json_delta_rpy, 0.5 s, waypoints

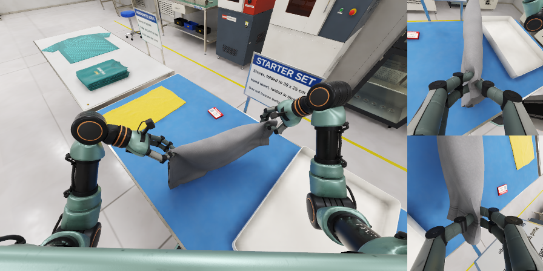R 550 -241 268, 39 29 -87, 82 31 48, 6, tips 0 -10 143, 12 12 146, -12 13 146. L 403 117 271, 14 -70 -70, -92 -35 17, 0, tips 0 7 143, 12 -9 145, -12 -9 145. Base. Head 1 51. Camera 129 1 714, 62 1 -78, 2 -100 0

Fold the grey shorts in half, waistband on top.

{"right": {"position": {"x": 4.9, "y": 4.4, "z": -17.8}, "rotation": {"roll": -2.0, "pitch": 0.1, "yaw": 0.0}, "grip": 0.00, "thumb": {"thumb_x": 0.0, "thumb_y": 15.4, "thumb_z": -7.7}, "index": {"index_x": 0.0, "index_y": -15.1, "index_z": -6.5}, "middle": {"middle_x": 0.0, "middle_y": -14.8, "middle_z": -6.4}}, "left": {"position": {"x": 2.9, "y": 2.4, "z": -17.8}, "rotation": {"roll": 2.2, "pitch": -0.6, "yaw": 0.6}, "thumb": {"thumb_x": 0.0, "thumb_y": -15.8, "thumb_z": -8.9}, "index": {"index_x": 0.0, "index_y": 12.3, "index_z": -5.3}, "middle": {"middle_x": 0.0, "middle_y": 13.1, "middle_z": -5.8}}, "base": {"forward": 0.0, "left": -0.1, "turn_left": 0.0}}
